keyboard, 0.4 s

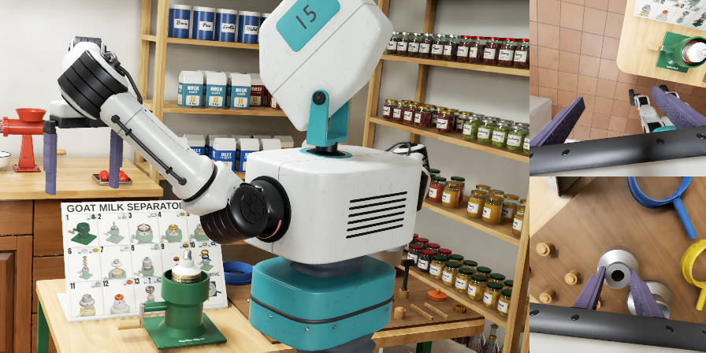R 134 631 1887, 0 100 0, 35 0 94, 45. L -335 322 1371, 0 100 0, 73 0 69, 128. Base. Camera 1530, 2 20 98, 100 -8 0

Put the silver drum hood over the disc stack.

R> a46 r43 s47 x10
